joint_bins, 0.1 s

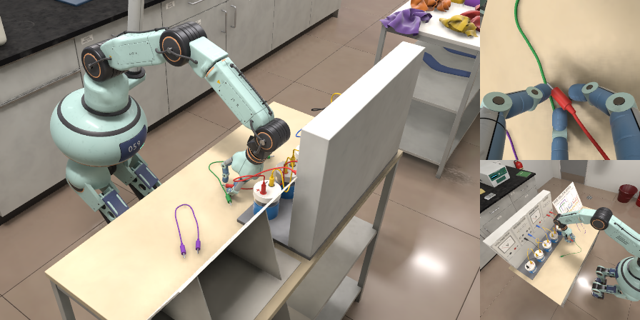R joints 9 50 64 -2 84 -3, 484 -101 21, -48 1 -88, 87 -9 -48, 24, tips 0 -20 147, 17 10 147, -18 10 146. Torso joints 205. Base. Camera 1028 -1092 984, -37 70 -61, 88 48 2

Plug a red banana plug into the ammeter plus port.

128 128 128 128 127 128 44 128 128 128 128 128 128 128 128 128 128 128 128 128
